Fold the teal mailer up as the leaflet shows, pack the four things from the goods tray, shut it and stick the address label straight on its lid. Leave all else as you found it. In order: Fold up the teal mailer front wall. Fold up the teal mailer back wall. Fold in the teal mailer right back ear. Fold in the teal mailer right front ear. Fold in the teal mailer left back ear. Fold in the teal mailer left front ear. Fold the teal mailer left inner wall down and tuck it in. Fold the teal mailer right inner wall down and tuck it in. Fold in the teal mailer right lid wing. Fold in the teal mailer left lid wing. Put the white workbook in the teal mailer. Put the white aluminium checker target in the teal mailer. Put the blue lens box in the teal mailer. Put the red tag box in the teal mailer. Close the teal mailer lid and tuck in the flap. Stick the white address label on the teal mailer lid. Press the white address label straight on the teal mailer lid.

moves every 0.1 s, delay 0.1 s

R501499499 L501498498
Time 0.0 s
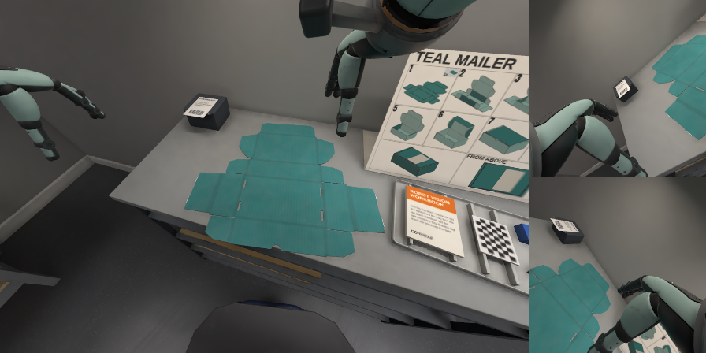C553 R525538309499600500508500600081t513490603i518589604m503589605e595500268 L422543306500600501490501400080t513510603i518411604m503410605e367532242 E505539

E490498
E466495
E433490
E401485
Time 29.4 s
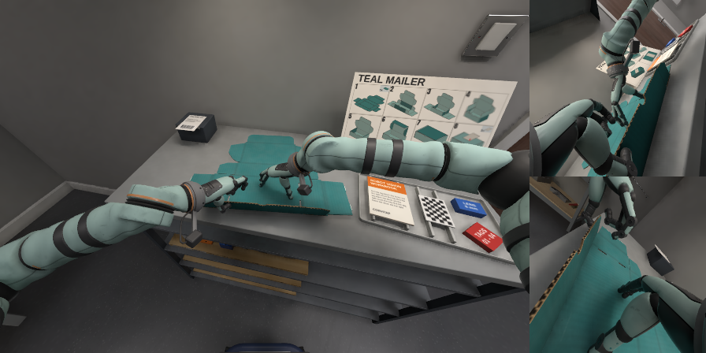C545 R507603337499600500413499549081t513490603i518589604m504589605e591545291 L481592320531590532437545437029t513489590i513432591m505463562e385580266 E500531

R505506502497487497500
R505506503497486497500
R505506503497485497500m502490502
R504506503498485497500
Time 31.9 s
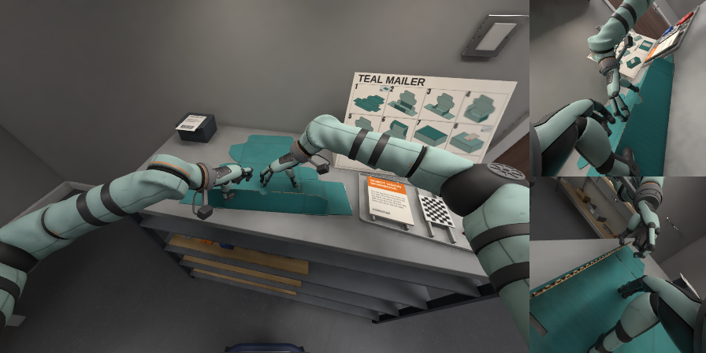C545 R510603342500600497400500503081t513490603i518589604m503589605e585554294 L482593330521595522432530433030t515490591i513432591m505463562e391573276 E500531

L501504510496500505500t496498499
Rm503497501 L501504509497500504500t496498499
L501504507497500503500t496498499
L500503505498500502500t496498499
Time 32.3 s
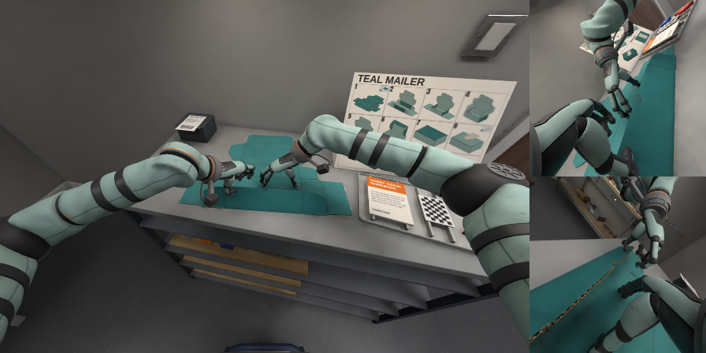C545 R510603342500600498400500503081t513490603i518589604m503589605e585554294 L482595334515598515430521431029t514489591i513432591m505463562e395570280 E500531

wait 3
Lt496498499
Rm504497502
Lt495498499
hold
hold
L498497497
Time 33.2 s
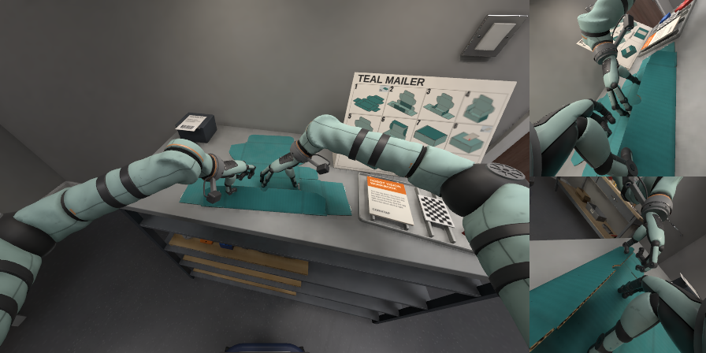C545 R510603342500600498400500503081t513490603i518589604m503590605e585554294 L482596335513598513430518431029t513489590i513432591m505463562e396570281 E500531

Rm504497501 L497495491501501501500
L497494485
L497494480500501500500
L497497478t500501500
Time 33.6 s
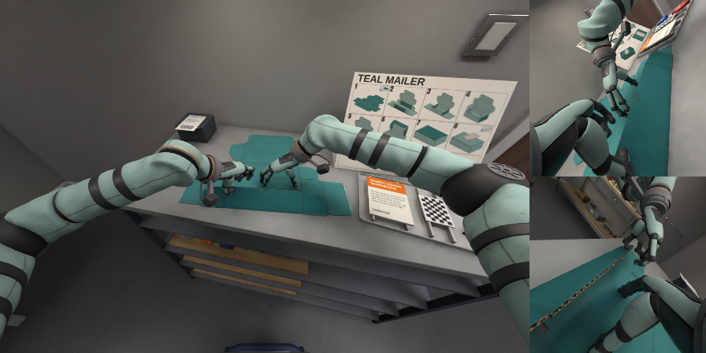C546 R510603342500600497400500503081t513490603i518589604m503590605e585554293 L482594331512598514430518431027t510487590i513432591m505463562e394568280 E500531

L498500478499499500500t501501500
L499500485498494501500t502501501
L501499492496489502500t503501501
L503499496495486502500
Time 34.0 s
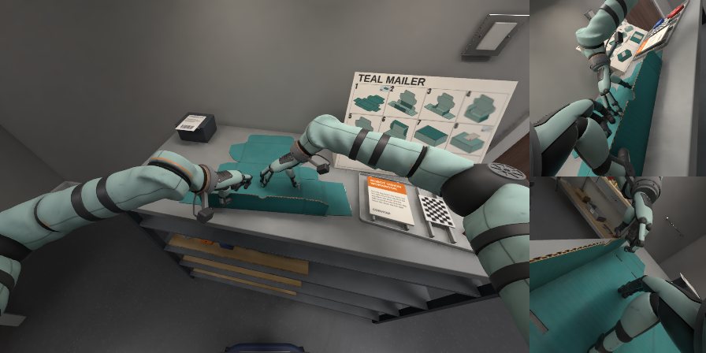C546 R510603342500600497400500503081t513490603i518589604m503589605e585554293 L481594323511599513432517428027t510488590i513432591m505463562e391567278 E500531

Rm504498502 L504498496495486502500
L504497497495486502500
L504497497495486503500
L505497498495486503500
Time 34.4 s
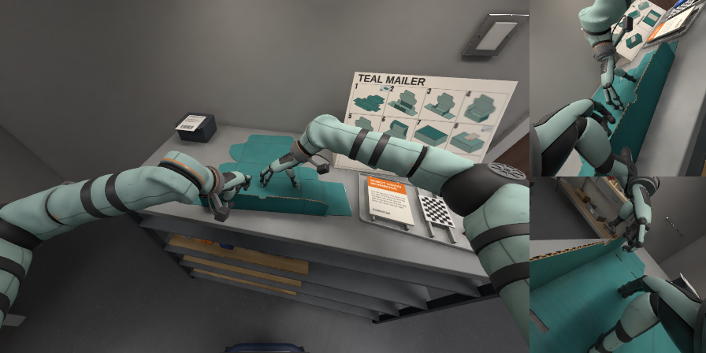C546 R510603342500600497400500503081t513490603i518589604m504590605e585554293 L482593321506600507449509415028t513488591i513432591m505463562e396564282 E500531

L506497498495486502500
L507496498495486502500
L508495499495486503500
L508495499495487503500
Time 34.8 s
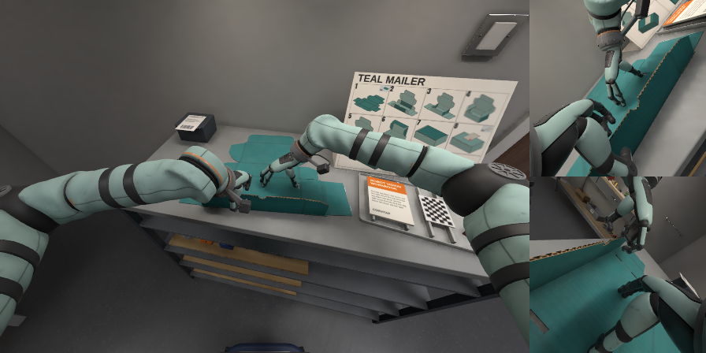C546 R510603342500600498400500503081t513490603i518589604m504590605e585554293 L484592320501600500469501405028t513488591i513432591m505463562e403559288 E500531

L508495499496488502500
L506495500497490501500
L504495500498493501500
R500505497499499497500m503497501 L503497499
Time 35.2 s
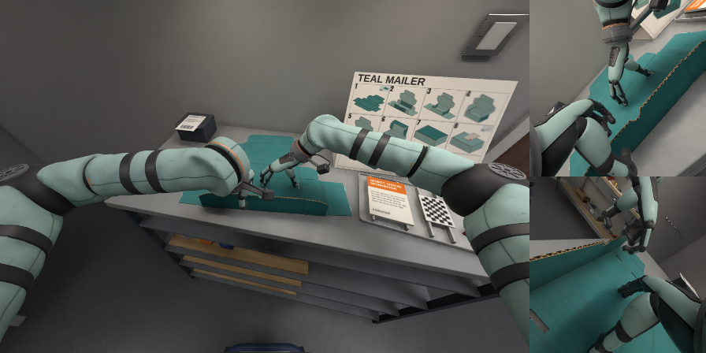C546 R510603342500600498400500503081t513490603i518589604m504590605e585554293 L487591320499600494487494401028t513488591i513432591m505463562e411553293 E500531

hold
L499499500500500500500
R500505498 L499498499
hold
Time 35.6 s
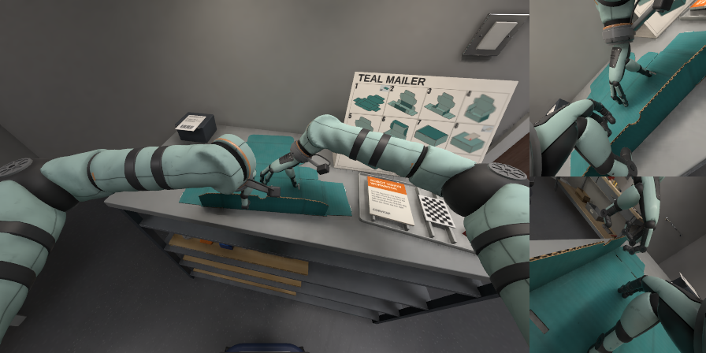C546 R510603342500600498400500503081t513490603i518589604m503590605e585554293 L488590320498600493489493401028t513488591i513432591m505463562e412551293 E500531

R500497499500500500500
R502491498499499498500
R505484498m500500499
R509473498499500498500m498502499
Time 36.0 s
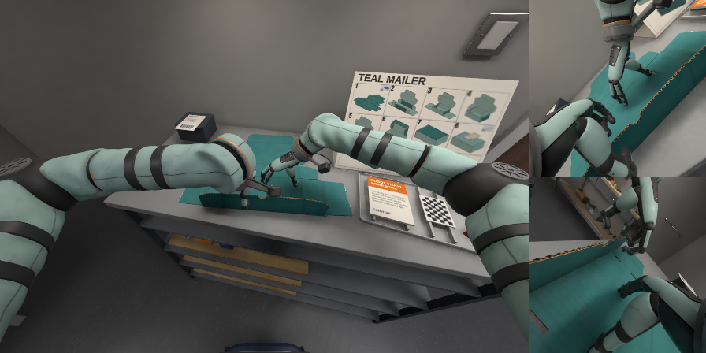C546 R510601341501600497400501503081t513490603i518589604m506587606e585553293 L488590320498600493489493401028t513488591i513432591m505463562e412551293 E500531

R513466498497502499500m497502499
R515468499493505499500
R515475500490508499500m499501500
R515478499489510499500 L500500500
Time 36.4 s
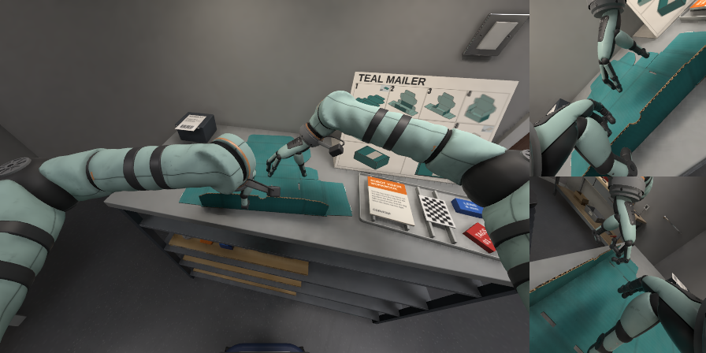C546 R516589341502600492400503506081t513490603i518589604m504589605e588546292 L488590320498600493489493401028t513488591i513432591m505463562e412551293 E500531

R516480498489510499500
R518481498489509499500
R518481497489509499500
R519483496489510499500e503497498
